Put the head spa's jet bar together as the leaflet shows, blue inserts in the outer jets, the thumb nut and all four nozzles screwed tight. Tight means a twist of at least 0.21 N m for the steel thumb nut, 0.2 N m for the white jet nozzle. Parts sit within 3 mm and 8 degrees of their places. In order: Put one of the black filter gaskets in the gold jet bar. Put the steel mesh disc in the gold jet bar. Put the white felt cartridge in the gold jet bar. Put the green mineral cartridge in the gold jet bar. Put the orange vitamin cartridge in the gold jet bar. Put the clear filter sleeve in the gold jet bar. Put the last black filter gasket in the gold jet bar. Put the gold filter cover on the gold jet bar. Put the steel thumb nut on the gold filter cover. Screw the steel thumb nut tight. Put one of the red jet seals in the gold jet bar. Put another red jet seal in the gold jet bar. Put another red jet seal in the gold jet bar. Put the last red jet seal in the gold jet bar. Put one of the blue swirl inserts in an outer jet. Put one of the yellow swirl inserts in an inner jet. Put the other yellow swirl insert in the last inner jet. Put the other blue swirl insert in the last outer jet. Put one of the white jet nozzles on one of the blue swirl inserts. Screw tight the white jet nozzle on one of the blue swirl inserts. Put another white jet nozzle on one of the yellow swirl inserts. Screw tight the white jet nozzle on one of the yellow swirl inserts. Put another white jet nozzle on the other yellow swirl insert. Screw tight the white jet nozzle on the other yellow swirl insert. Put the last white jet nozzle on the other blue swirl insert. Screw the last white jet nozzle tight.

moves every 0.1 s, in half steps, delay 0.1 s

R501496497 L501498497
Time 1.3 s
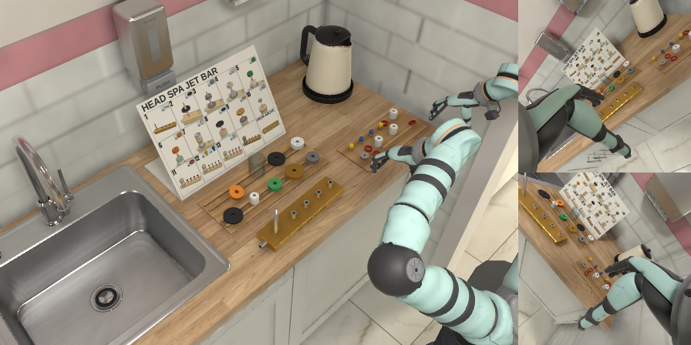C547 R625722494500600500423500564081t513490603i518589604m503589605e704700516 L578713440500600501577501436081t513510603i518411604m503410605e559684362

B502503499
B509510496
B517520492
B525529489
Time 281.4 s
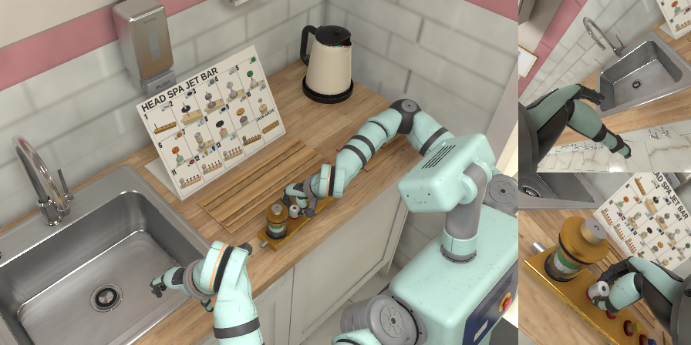C547 R524769461500600499435501576019t510523604i520554605m506554604e593715495 L466713365499600500593502462081t513510603i518411604m503410605e509715302

R499496503502576499500t503508498i499498499m500498499
R499494503501536502500t501500500i500501500m500499500e480484468
R501496502501486502500t501499500i500502500m500501500
R501496502500440500500t502499500i500502500m500502500
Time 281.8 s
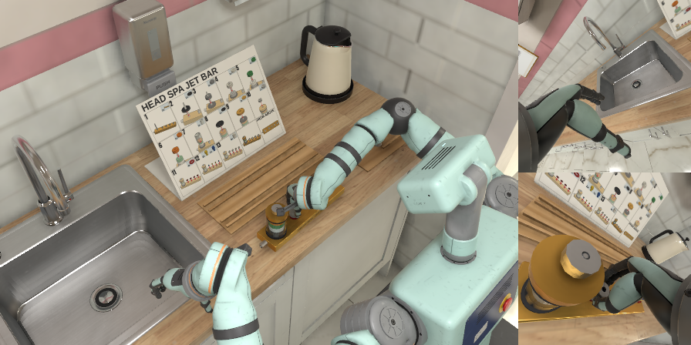C547 R524769461500600500481500598020t509521604i520554605m506554604e586704483 L466713365499600501593501462081t513510603i518411604m503410605e509715302

R504496500500414500500t502499500i500503500m500503500
R506496499500408500500t501499500i500503500m500503500e550586573
R505496497500406500500t500497500i500504500m500503500
R503498498498404501500t500498500m500503500
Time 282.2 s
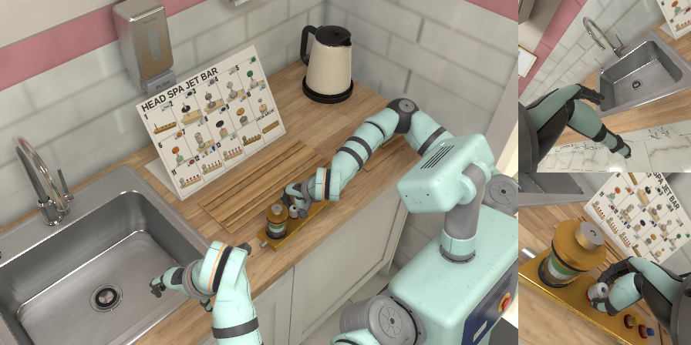C547 R524768461500600500431500573026t510519604i520557605m506557604e594717496 L466713365499600500593501462081t513510603i518411604m503410605e509715302

R502498499498402501500t501498500m500503500
R503498501498404501500i500502500
R503498501499426503500t502505501i500497501m500497501
R503498501499464503500
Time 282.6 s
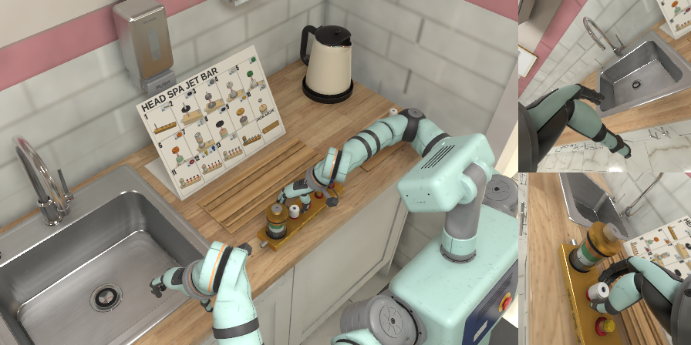C547 R524768461501600500400501508031t511517604i520560605m506560604e605733505 L466713365499600501593501462081t513510603i518411604m503410605e509715302

R504498500498490501500t501505500
Ri500497500m500498500
R502498499t501505498i500498499m500499499
Rt501510498i499496499m500497499
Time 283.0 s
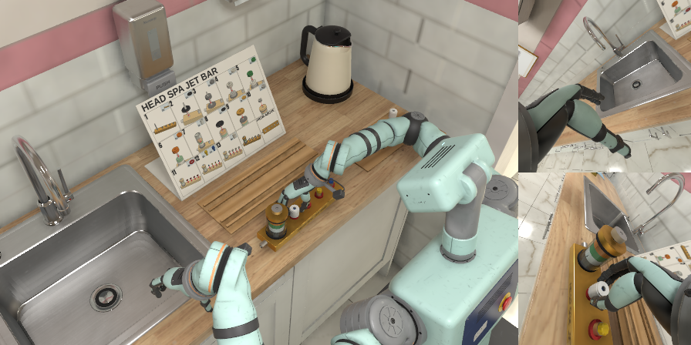C547 R524768461500600499400500492023t512521605i520557606m506557605e607736506 L466713365499600501593501462081t513510603i518411604m503410605e509715302

Rt501508498
R502496499500522500500t501509498
R502498499500560500500t501510498i500497499m499497499
R502498499500586500500i500496499
R500496500502594499500t502512497m499495498
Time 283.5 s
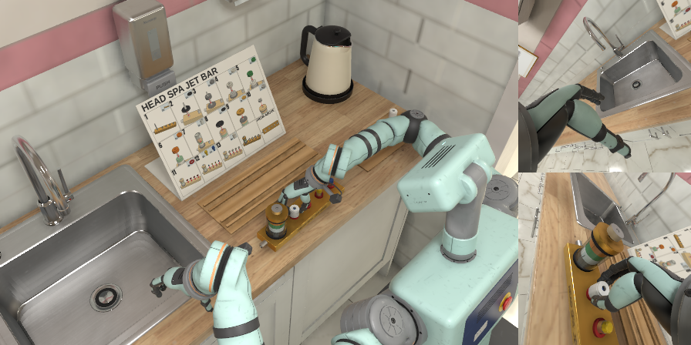C547 R524769461500600499401500513021t512523604i520555605m506556605e605732505 L466713365499600500593501462081t513510603i518411604m503410605e509715302

R501496502502596499500t502513496i499495498m500495498
R501496502503596501500t502514496
R501496502503596501500t502515496i499494499m500494498
R501496502500596500500
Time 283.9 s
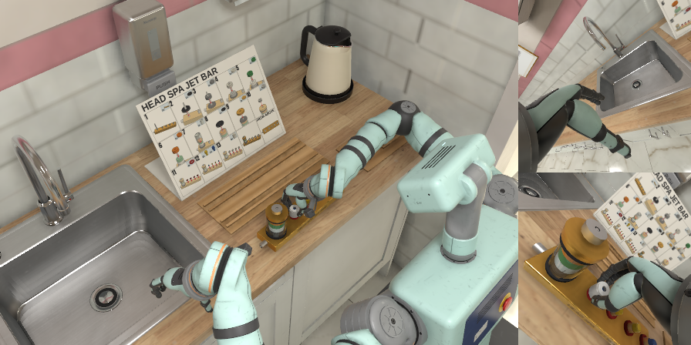C547 R524769461500600499435501576020t511523604i520554604m505555604e593716496 L466713365499600500593501462081t513510603i518411604m503410605e509715302

R502496503502574499500t502508498i500497499m500497499
R504494503503536501500t501500500i500500499m500501500
R503494501500488500500t501499500i500502500
R503496501500440500500t501499500i500502500m500502500e524550551
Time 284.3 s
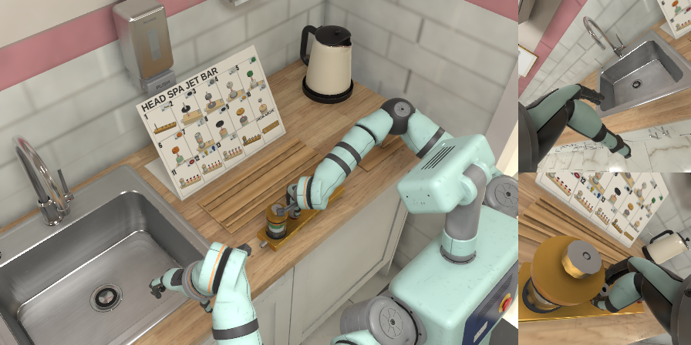C547 R523768461499600500479500598021t511521604i520555604m505556605e586705485 L466713365499600501593501462081t513510603i518411604m503410605e509715302

R504498500500414500500t500499500i500503500m500502500
R504498500500406500500t500498500i500503500m500503500
R503498501500404500500t499497500i500503500m500503500
R503498501498404501500
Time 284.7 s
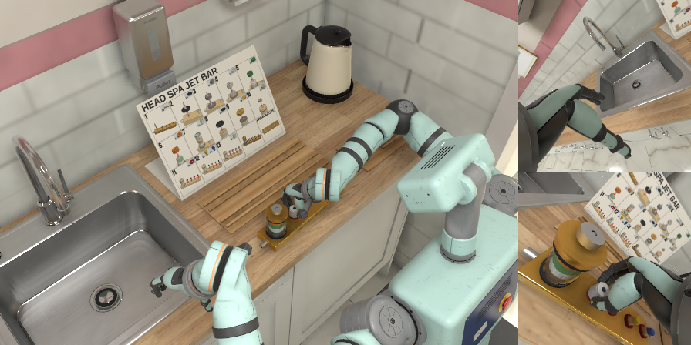C547 R524768461500600499431500572026t512520604i520557605m505558605e594717496 L466713365499600500593501462081t513510603i518411604m503410605e509715302

R504498500498404501500t500498500i500502500m500502500
R504498500499406503500t501499500i500502501
R503498501499426503500t501506500i500497501m500496501
R502498499498464501500m500496501
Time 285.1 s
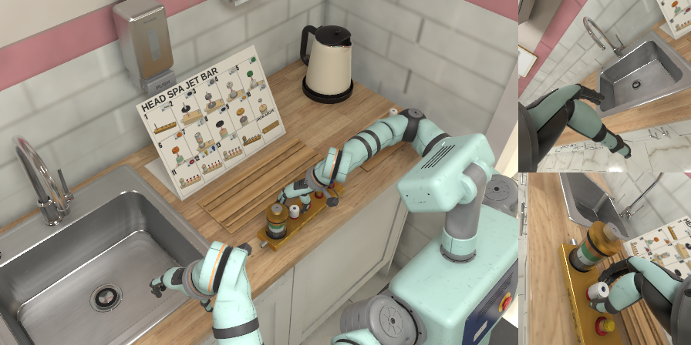C547 R524768461500600500400500501031t512517604i520560605m505561605e606735506 L466713365499600501593501462081t513510603i518411604m503410605e509715302

Ri500495500m500496500
R503498498t500501500i500499500m500499500
Rt501505499i500497499m500498499
Rt502511497i499495498m500496498
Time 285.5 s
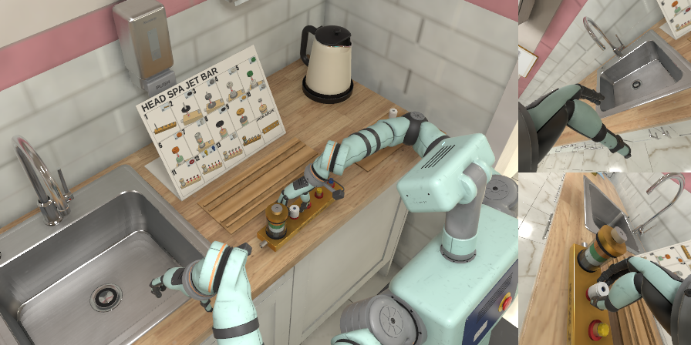C547 R524769461500600499400500492023t512521605i520557606m505557605e607736506 L466713365499600501593501462081t513510603i518411604m503410605e509715302

Rt502515496i499493498m500494498
R502498499500522500500
R502498499500560500500i499493498m500494498e478472489
R503498501502586499500t502514496
R501498502502594499500
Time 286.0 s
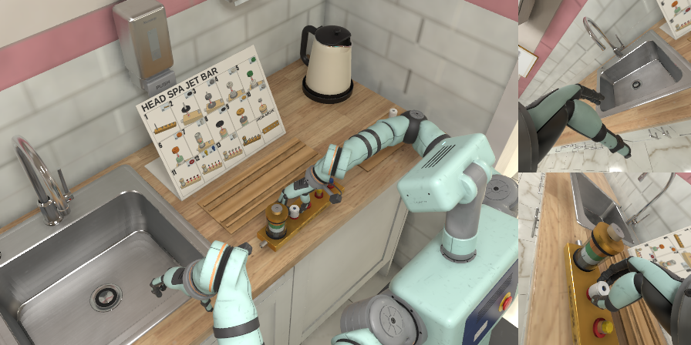C547 R524769461500600499402501522019t512523604i520555605m505555604e602729504 L466713365499600500593501462081t513510603i518411604m503410605e509715302

R500496500501596502500i499493498
R500496500501596502500
R500496500502596499500
R501496502502596499500
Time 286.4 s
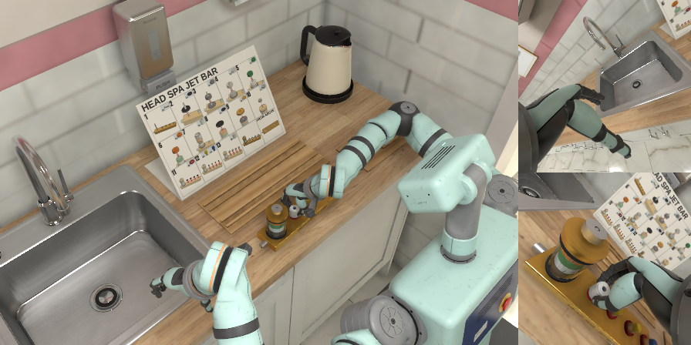C547 R524769461499600498442501581019t510523604i520555605m505555604e590712492 L466713365499600500593502462081t513510603i518411604m503410605e509715302

R503496501503574501500t502507498i499497499m500498499
R502494499503536501500t501500500i500501500m500500501
R503494501500488500500t501499500i500501500m500501500e500516509
R503496501499440498500t501498500i500502500m500501500
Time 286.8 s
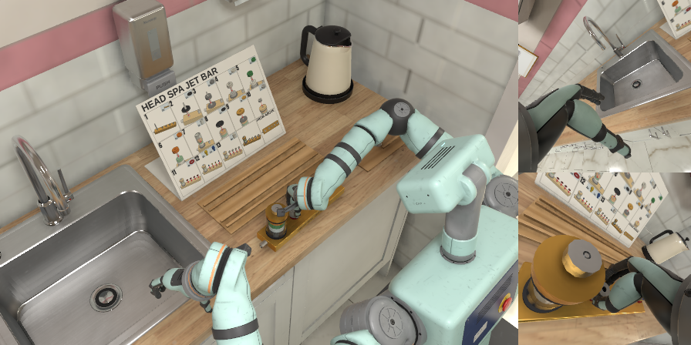C547 R523769461499600500481500598021t509522604i520555605m505556605e585705483 L466713365499600501593501462081t513510603i518411604m503410605e509715302

R503498501500414500500t501498500i500502500m500502499
R504498500500406500500t500498500i500503500m500503500
R504498500500404500500t500496500i500503500m500503500
R504498500498406501500
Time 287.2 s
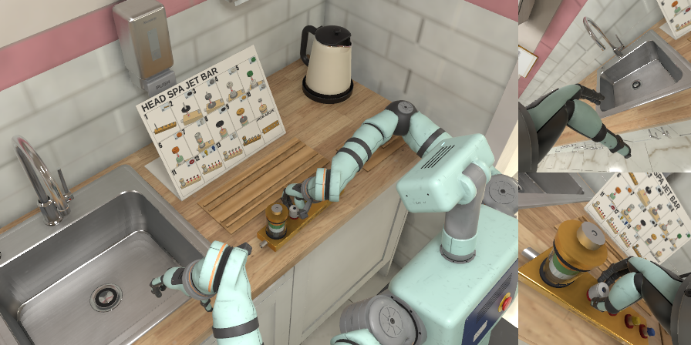C547 R524768461501600499424501565027t511519604i520558605m505559605e597723500 L466713365499600500593501462081t513510603i518411604m503410605e509715302

R504498500498406501500i500502500m500502500
R503498501499404503500t501499500i500502500
R503500501499426503500t502506500i500497500m500496500
R503500501498464501500t502505500
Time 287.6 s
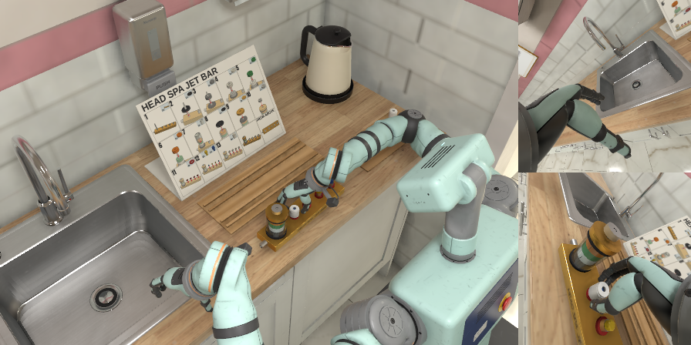C547 R524768461500600500400500508032t511517604i520561605m505561605e605734505 L466713365499600501593501462081t513510603i518411604m503410605e509715302

Rt501505500
R502498499t501504500i500496500m500496500
Rt501499500
Rt501501500i500501500m500501500
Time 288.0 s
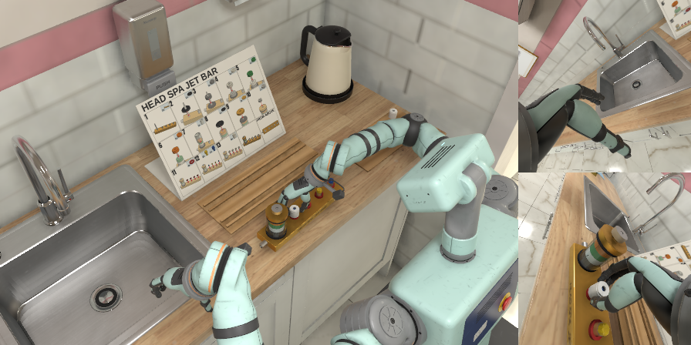C547 R524769461500600499400500492022t512521604i520556605m505555605e607737506 L466713365499600501593501462081t513510603i518411604m503410605e509715302

Rt501506499i499500500m500500499
R502498499500522500500t501511498i499498500m500497499
R502496499500560500500t501511497i499496499m500496499e477472488
R501494497500586500500t502512497i500496499m500496499
R501494497500596500500t502513496i500495498m500496498
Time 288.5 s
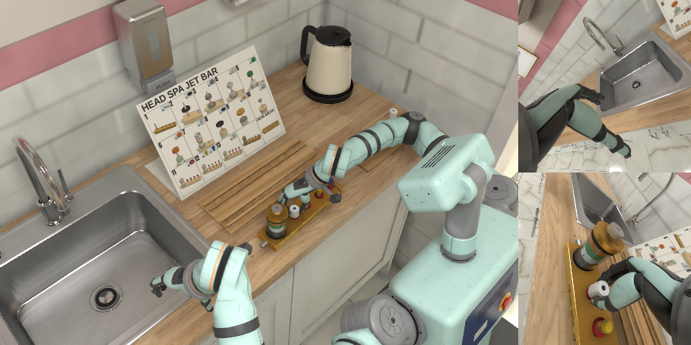C547 R524769461501600499401501513020t512522604i519556605m505555604e605734505 L466713365499600500593501462081t513510603i518411604m503410605e509715302

R500496500501596502500
R500496500503596501500t504513497
R500494500502596499500
R500494500502596499500
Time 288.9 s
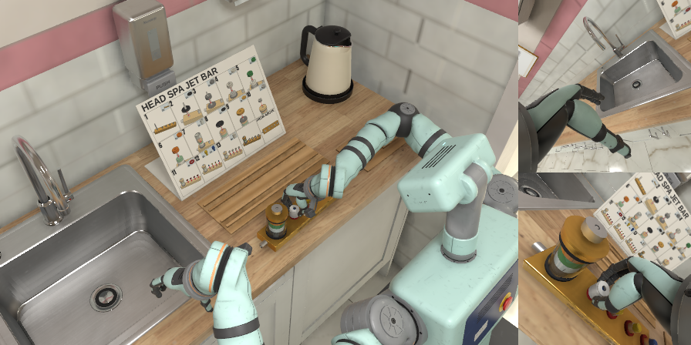C547 R524769461500600499435501576019t511523604i520555604m505554604e593718496 L466713365499600500593501462081t513510603i518411604m503410605e509715302

R501494502503576501500t502507499i500498500m500498500
R501494502503536501500t500500499i500499500m500499500
R501494502501488502500t500499500i500501500m500501500
R501494502500440500500t501499500i500502500m500502500e528550553
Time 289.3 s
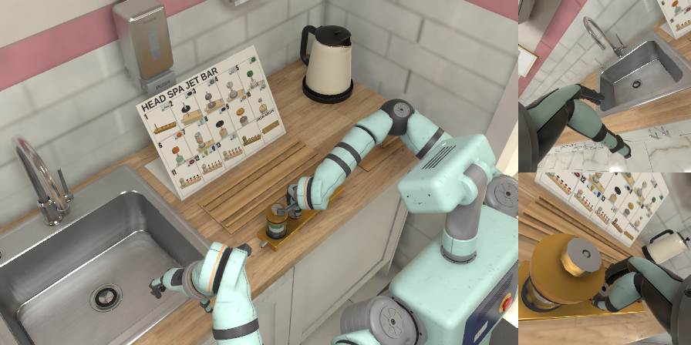C547 R524769461500600500481500598021t510522604i520555605m505555604e585706484 L466713365499600501593501462081t513510603i518411604m503410605e509715302

R503496501500414500500t501499500i500503500m500502500
R504498500498408501500t500498500i500503500m500503500
R503498498498406501500t500497500
R503498498501404502500
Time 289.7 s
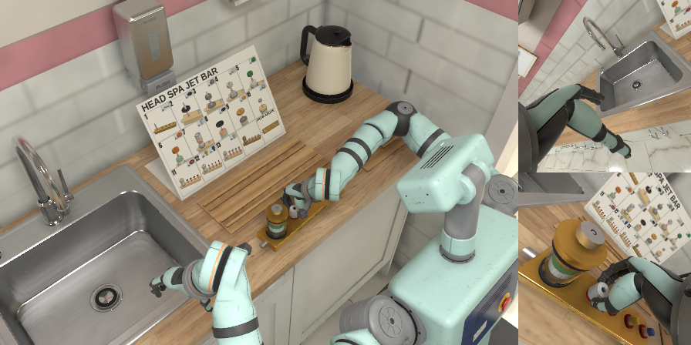C547 R524769461500600499431501572025t511519604i520558605m505557604e594719497 L466713365499600500593501462081t513510603i518411604m503410605e509715302

R504498500501404502500t501498500i500502500m500502500
R503498501498404501500i500502500m500503500
R501498502498426501500t502506500i500497501m500497501
R502498503498466501500t502505500i500497501m500497501
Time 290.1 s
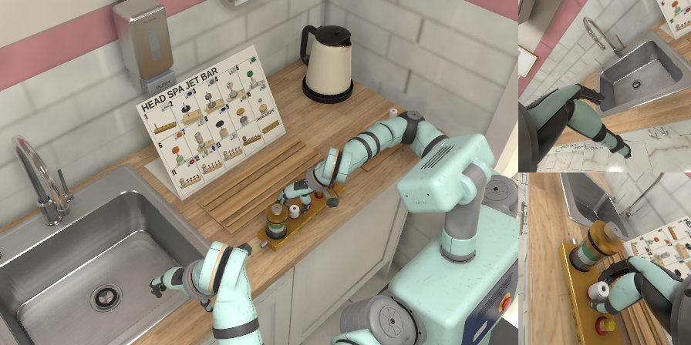C547 R524769461501600500400501507030t511517604i520560605m505560604e605735505 L466713365499600501593501462081t513510603i518411604m503410605e509715302

R503498501498492501500t501505500i500497500m500496500
R503498498t501500500m500500499
Rt501506499i499497499m500498499
Rt501511498i499495499m500496499
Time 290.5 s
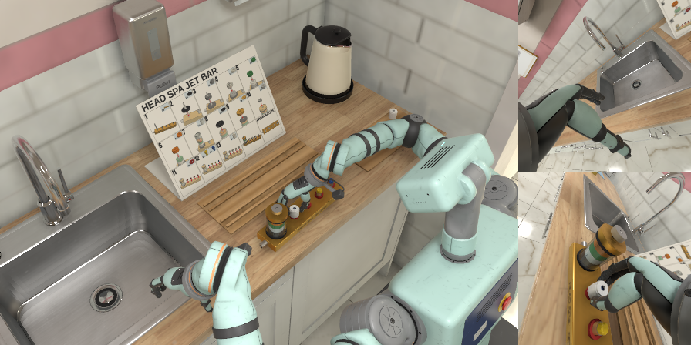C547 R524769462500600500400500492024t512521604i520557605m505557605e606738506 L466713365499600501593501462081t513510603i518411604m503410605e509715302

Rt501507499i499497500m500497500
R502498499500520500500m500499500
R500498500500560500500t500507498i500497499m500498499e478474489
R500498500500586500500t501508498i500496499m500497499
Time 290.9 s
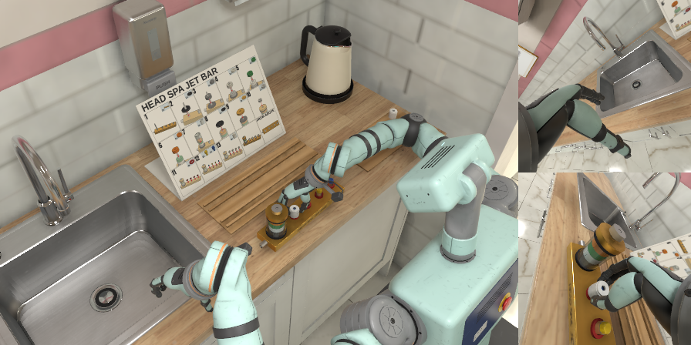C547 R524769461500600499401500513021t512522604i520556605m505556605e604735505 L466713365499600500593501462081t513510603i518411604m503410605e509715302

R502496499500594500500t501510497
R501496497500596500500t502512497i499496499m500496499
R500496500502596499500t503513496i499495498
R500496500502596499500m499495498
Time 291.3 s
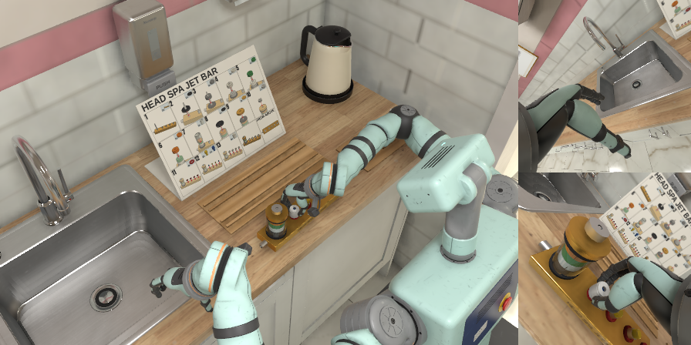C547 R524769461500600498428501569020t511522604i520555605m506555604e596724499 L466713365499600500593501462081t513510603i518411604m503410605e509715302

R500496500503596501500t504515496i499494499m499494498
R501494502503574501500t502507499i500497500m500497499
R501494502502534499500t500499500i500501500m501500500
R501494502500488500500t500499500m501501500
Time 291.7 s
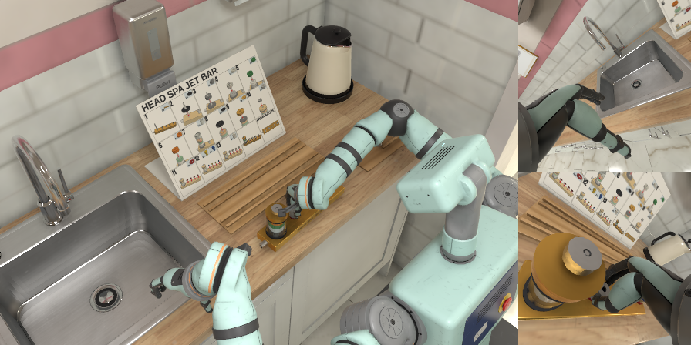C547 R523769461500600500480500598021t510521604i520554605m505555605e585707484 L466713365499600501593501462081t513510603i518411604m503410605e509715302

R501496502500442500500t501499500i500503500m500502500e527552552
R504498500500414500500t501499500i500503500m500503500
R507496501500406500500t500498500i500504500m500503500
R505498502500404500500t499497500m500503500
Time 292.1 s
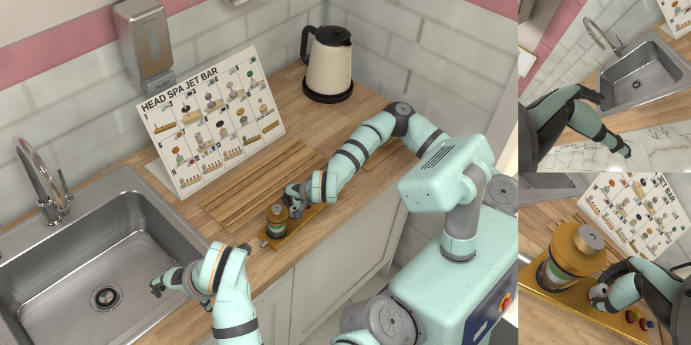C547 R523768461500600500431500572026t512519604i520558605m506558605e594720497 L466713365499600500593501462081t513510603i518411604m503410605e509715302

R504498500498404501500i500503500m500503500
R504498500498404501500t501499500
R504498500498404501500i500502501
R503498501499426503500t502506500i500497501m500496501
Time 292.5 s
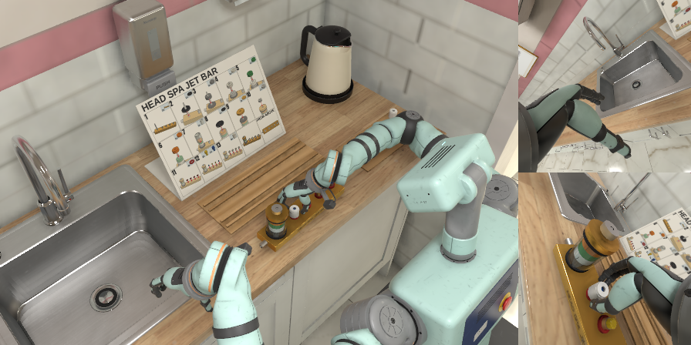C547 R524769461501600499401501517031t511517604i520560605m506561605e602733504 L466713365499600500593501462081t513510603i518411604m503410605e509715302

R503500501499464503500t501505500
Rt501505500i500495500m500496500
Rt500504500i500495500m500495500
Rt501500500i500499500m500499500
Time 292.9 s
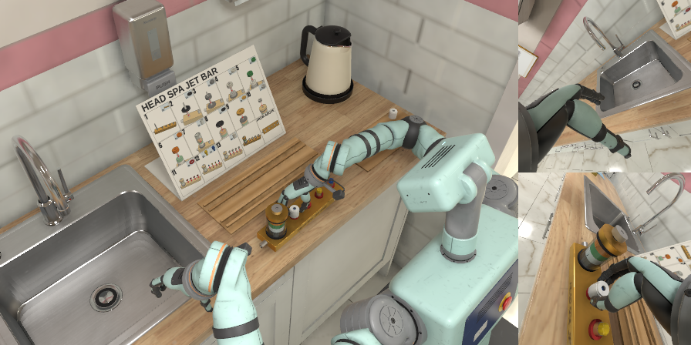C547 R524769461500600499400500492022t513522604i520557606m506557605e606739506 L466713365499600501593501462081t513510603i518411604m503410605e509715302

Rt501505499i500497499m500497499
Rt501511497i499495498m499495498
R503498498500522500500t501514496i499493498m499494497e491496496
R503498498500560500500
R501496497500586500500t502514496i499492498m500494498
R499496498500596500500
